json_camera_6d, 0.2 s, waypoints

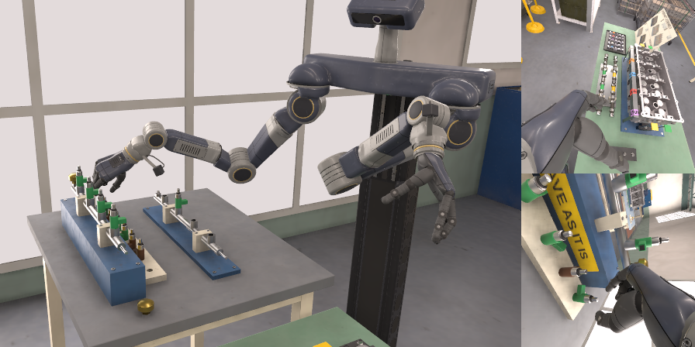R -474 53 1573, -43 64 63, -72 18 -67, 24, tips 16 20 125, 15 74 126, 6 44 74, -10 40 66, -22 39 59. L 294 83 1006, -67 73 -14, -70 -55 44, 96, tips 15 12 123, 21 -106 124, 4 -106 125, -13 -107 122, -28 -104 102. Base. Camera 647, 4 -95 -31
{"right": {"position": [-0.474, 0.053, 1.573], "rotation": [0.549, 0.743, -0.382, -0.716, 0.182, -0.675], "gripper": 0.024, "thumb": [0.016, 0.020, 0.125], "index": [0.015, 0.074, 0.126], "middle": [0.006, 0.044, 0.074], "ring": [-0.010, 0.040, 0.066], "little": [-0.022, 0.039, 0.059]}, "left": {"position": [0.294, 0.083, 1.006], "rotation": [-0.246, -0.396, -0.885, -0.704, -0.555, 0.444], "gripper": 0.096, "thumb": [0.015, 0.012, 0.123], "index": [0.021, -0.106, 0.124], "middle": [0.004, -0.106, 0.125], "ring": [-0.013, -0.107, 0.122], "little": [-0.028, -0.104, 0.102]}, "base": [0.000, 0.000, 0.000]}

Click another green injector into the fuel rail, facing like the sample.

{"right": {"position": [-0.475, 0.071, 1.579], "rotation": [0.550, 0.744, -0.379, -0.714, 0.184, -0.675], "gripper": 0.006, "thumb": [0.015, 0.032, 0.125], "index": [0.015, 0.061, 0.126], "middle": [0.006, 0.044, 0.074], "ring": [-0.010, 0.040, 0.066], "little": [-0.021, 0.039, 0.060]}, "left": {"position": [0.294, 0.083, 1.007], "rotation": [-0.245, -0.397, -0.885, -0.703, -0.556, 0.444], "gripper": 0.096, "thumb": [0.015, 0.012, 0.123], "index": [0.021, -0.106, 0.124], "middle": [0.004, -0.106, 0.125], "ring": [-0.013, -0.107, 0.122], "little": [-0.028, -0.104, 0.102]}, "base": [0.000, 0.000, 0.000]}
